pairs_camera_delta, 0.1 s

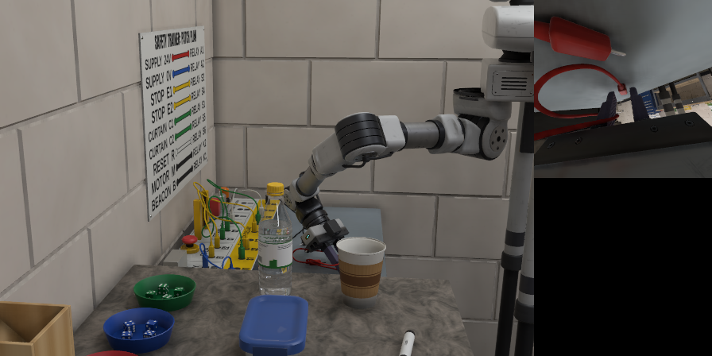R 195 219 1635, 51 78 -36, 73 -17 66, 25. Base. Camera 641, 0 -97 -25

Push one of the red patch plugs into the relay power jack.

position x=+2 y=+6 z=+1 rotation rx=+0.0 ry=-0.2 rz=+0.0 | base forward=+0 left=+0 turn_left=+0.0
